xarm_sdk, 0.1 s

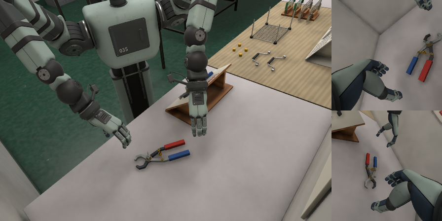R 457 -174 125, 0 0 -100, 72 69 0, 65, tips 12 1 104, 18 78 106, 3 78 105, -11 78 102. L 518 73 117, -1 1 -100, -91 41 1, 62, tips 13 -2 105, 18 -77 106, 3 -77 106, -11 -77 102. Base. Camera 966 -157 675, -69 21 -69, 39 92 -11
right.set_servo_cartesian([457.0, -173.9, 125.3, -180.0, 0.4, 134.0])
right.set_gripper_position(683)
right.move_thumb(12.4, 0.8, 104.4)
right.move_index(17.8, 78.2, 105.6)
right.move_middle(3.2, 78.2, 105.3)
right.move_ring(-10.6, 78.4, 102.4)
left.set_servo_cartesian([518.2, 73.1, 116.8, 179.2, 0.4, -113.9])
left.set_gripper_position(656)
left.move_thumb(12.5, -1.9, 104.7)
left.move_index(18.0, -76.5, 105.7)
left.move_middle(2.9, -76.8, 105.8)
left.move_ring(-10.6, -77.2, 102.3)
base.move(0.0, 0.0, 0.0)

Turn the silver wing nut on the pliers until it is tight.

right.set_servo_cartesian([457.4, -173.7, 124.8, -179.9, 0.4, 134.0])
right.set_gripper_position(850)
right.move_thumb(12.4, -9.8, 103.9)
right.move_index(17.8, 88.2, 105.0)
right.move_middle(3.2, 88.8, 105.4)
right.move_ring(-10.6, 87.5, 102.4)
left.set_servo_cartesian([520.0, 83.0, 126.6, 179.1, 0.4, -113.9])
left.set_gripper_position(740)
left.move_thumb(12.6, 2.9, 104.7)
left.move_index(18.0, -81.7, 105.8)
left.move_middle(3.0, -81.8, 105.8)
left.move_ring(-10.6, -82.0, 102.3)
base.move(0.1, 0.0, 0.0)
